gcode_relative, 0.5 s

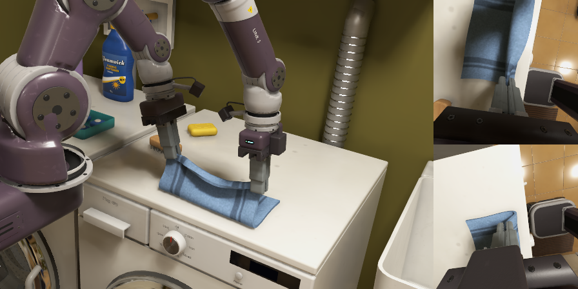R 436 -362 938, 0 -10 -100, -100 1 0, 4. L 444 -146 942, 0 -29 -96, -100 2 0, 4. Camera -364 -692 1400, 80 44 -41, 51 -86 9

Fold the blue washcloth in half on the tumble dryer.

T1 G91 G1 X20.3 Y0.0 Z-8.8 A0.0 B0.0 C-0.2 S4.4
T2 G91 G1 X18.2 Y0.6 Z-8.5 A0.0 B0.0 C0.0 S4.3
